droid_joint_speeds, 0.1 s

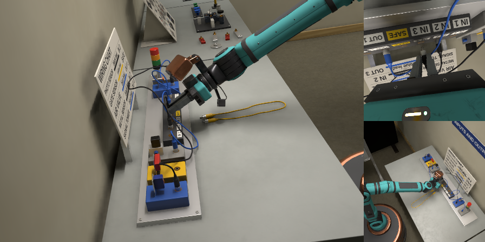R joints 29 1 120 98 22 -108, 745 -283 87, 89 -7 -44, 9 100 2, 12. Camera 1005 703 627, -24 -83 -50, -93 35 -14

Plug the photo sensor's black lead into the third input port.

[0.00, 0.01, 0.02, 0.07, 0.00, -0.08, 1.00]
